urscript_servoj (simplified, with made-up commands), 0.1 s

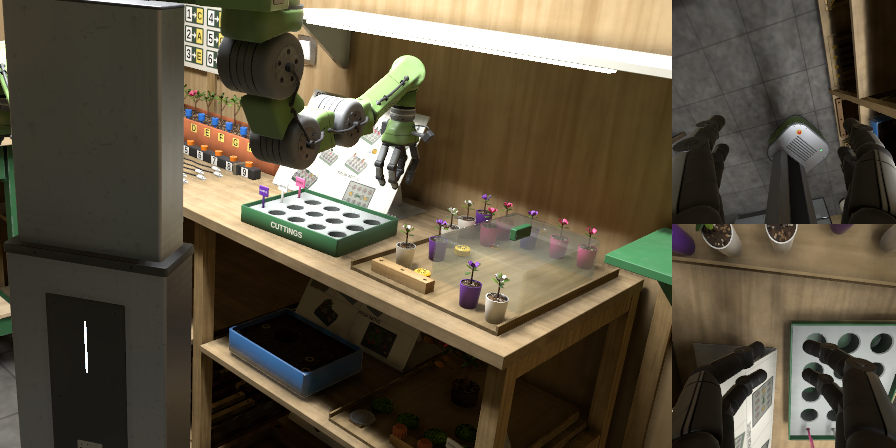R joints 20 30 52 28 126 140 -48, 603 -387 973, 0 -1 -100, -90 44 0, 42, tips 18 -29 147, 18 29 147, -18 29 147, -18 -29 147. L joints 46 -33 93 56 112 157 -164, 333 460 948, 0 -1 -100, 64 -77 0, 126, tips 18 74 147, 18 -74 147, -18 -74 147, -18 74 147. Torso joints 707. Base. Camera -1170 -580 1473, 93 17 -33, 21 -97 8
right: servoj([0.3525, 0.5227, 0.8995, 0.4820, 2.1914, 2.4502, -0.8453])
right: rq_move(170)
right: set_thumb([0.018, -0.029, 0.147])
right: set_index([0.018, 0.029, 0.147])
right: set_middle([-0.018, 0.029, 0.147])
right: set_ring([-0.018, -0.029, 0.147])
left: servoj([0.8059, -0.5784, 1.6227, 0.9809, 1.9621, 2.7392, -2.8620])
left: rq_move(0)
left: set_thumb([0.018, 0.074, 0.147])
left: set_index([0.018, -0.074, 0.147])
left: set_middle([-0.018, -0.074, 0.147])
left: set_ring([-0.018, 0.074, 0.147])
set_torso([0.707])
set_base([0.000, 0.000, 0.0000])

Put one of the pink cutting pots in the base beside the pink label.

right: servoj([0.3482, 0.5118, 0.9145, 0.4841, 2.1847, 2.4591, -0.8479])
right: rq_move(169)
right: set_ring([-0.018, -0.028, 0.147])
left: servoj([0.8108, -0.5726, 1.6164, 0.9804, 1.9647, 2.7340, -2.8629])
set_base([0.014, -0.052, -0.0391])
